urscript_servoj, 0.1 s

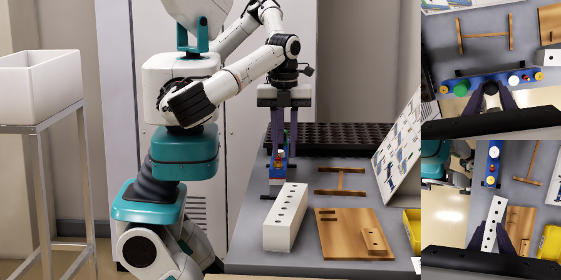R joints 136 77 -108 123 -66 107 -38, 319 -339 173, 0 0 -100, 100 -7 0, 30. L joints 134 2 -109 103 -48 69 81, 319 -49 136, 0 0 -100, -7 -100 0, 39. Torso joints 273. Base. Camera 252 -1898 615, -7 96 -25, 100 7 -3
servoj([2.3740, 1.3449, -1.8842, 2.1487, -1.1555, 1.8642, -0.6581]) # right
rq_move(195) # right
servoj([2.3363, 0.0361, -1.8968, 1.7931, -0.8344, 1.2079, 1.4140]) # left
rq_move(177) # left
set_torso([0.273])
set_base([0.000, 0.000, 0.0000])

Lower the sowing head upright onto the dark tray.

rq_move(199) # left
set_base([0.000, 0.000, 0.0003])
